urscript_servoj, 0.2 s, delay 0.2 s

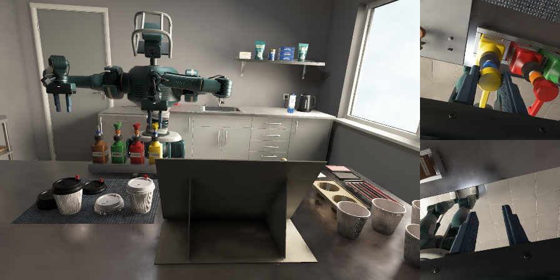R joints 115 95 -93 131 -77 108 38, 279 -379 263, 0 0 -100, 1 -100 0, 36. L joints 93 27 -84 115 95 -95 89, 365 55 216, 0 0 -100, 2 -100 0, 31. Torso joints 505. Base. Camera 1456 225 467, -96 7 -27, 6 100 5
servoj([2.0119, 1.6604, -1.6312, 2.2901, -1.3423, 1.8817, 0.6586]) # right
rq_move(172) # right
servoj([1.6174, 0.4754, -1.4717, 2.0037, 1.6597, -1.6625, 1.5534]) # left
rq_move(184) # left
set_torso([0.505])
set_base([0.000, 0.000, 0.0000])

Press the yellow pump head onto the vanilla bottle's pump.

servoj([2.0107, 1.6610, -1.6324, 2.2910, -1.3436, 1.8802, 0.6583]) # right
servoj([1.6121, 0.4747, -1.4756, 2.0045, 1.6525, -1.6600, 1.5541]) # left
rq_move(144) # left
